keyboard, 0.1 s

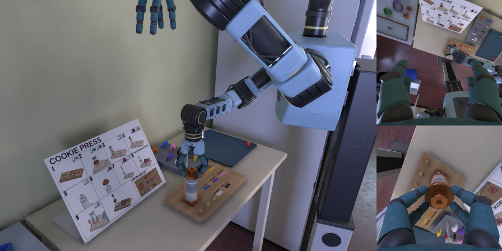R 28 584 893, 0 100 0, -100 0 9, 41, tips 19 -29 131, 19 29 131, -19 29 131, -19 -29 131. L -78 76 792, 0 100 0, 32 0 95, 112, tips 19 66 131, 19 -66 131, -19 -66 131, -19 66 131. Base. Camera 745, 1 41 91, 100 -2 0

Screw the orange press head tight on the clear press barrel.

R> a1 e12 x15
